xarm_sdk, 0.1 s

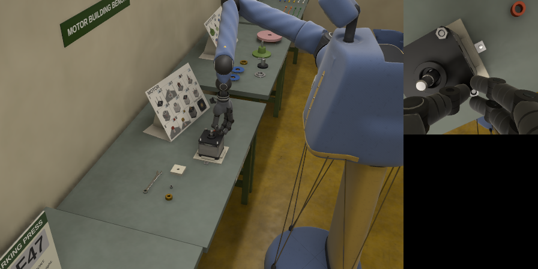R 561 -107 129, 0 0 -100, -66 -75 -1, 0, tips 0 -12 177, 15 9 177, -15 9 178. Base. Camera 417 1676 1319, 11 -82 -56, -99 -14 0
arm.set_servo_cartesian([561.1, -107.4, 129.0, -179.7, 0.0, -41.5])
arm.set_gripper_position(0)
arm.move_thumb(0.0, -12.4, 177.0)
arm.move_index(15.2, 8.6, 177.3)
arm.move_middle(-15.2, 9.1, 177.9)
base.move(0.0, 0.0, 0.0)

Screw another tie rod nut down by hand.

arm.set_servo_cartesian([562.3, -109.4, 128.8, -179.7, 0.1, -66.0])
arm.move_thumb(0.0, -8.5, 175.4)
arm.move_index(15.2, 7.5, 176.8)
arm.move_middle(-15.2, 7.4, 177.1)
base.move(-0.1, -0.2, 0.0)
